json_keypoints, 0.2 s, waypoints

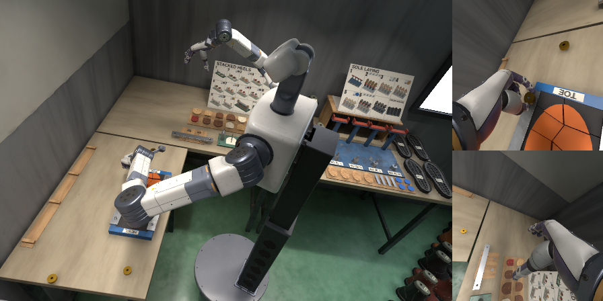R 538 -317 432, 0 0 -100, 100 0 0, 96, tips 15 -12 123, 21 106 124, 4 106 125, -13 107 122, -28 104 102. L 575 113 52, 0 -1 -100, -93 37 0, 5, tips 1 -33 124, 29 -59 125, 7 -45 70, -10 -42 63, -22 -41 56. Camera -39 786 1066, 22 -70 -68, -89 -43 16
{"right": {"points": [537.7, -317.2, 552.1, 479.7, -317.1, 432.1, 595.7, -317.1, 432.1], "thumb": [15.0, -12.0, 123.1], "index": [21.1, 105.6, 124.2], "middle": [4.0, 106.2, 125.3], "ring": [-12.5, 106.7, 121.6], "little": [-28.1, 104.4, 102.2]}, "left": {"points": [575.6, 113.3, 172.4, 563.9, 117.2, 52.4, 586.7, 108.0, 52.4], "thumb": [0.5, -32.7, 124.0], "index": [28.7, -59.4, 125.3], "middle": [6.9, -45.1, 69.5], "ring": [-9.6, -42.2, 62.6], "little": [-21.6, -40.8, 55.8]}}

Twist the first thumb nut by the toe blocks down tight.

{"right": {"points": [537.9, -317.4, 552.0, 479.9, -317.4, 432.0, 595.9, -317.4, 432.0]}, "left": {"points": [576.7, 113.3, 172.0, 560.9, 118.7, 52.1, 591.1, 106.5, 52.0], "thumb": [0.2, -26.6, 124.2], "index": [29.0, -66.0, 125.4], "middle": [6.8, -45.2, 68.9], "ring": [-9.6, -42.2, 61.8], "little": [-21.1, -41.0, 55.0]}}
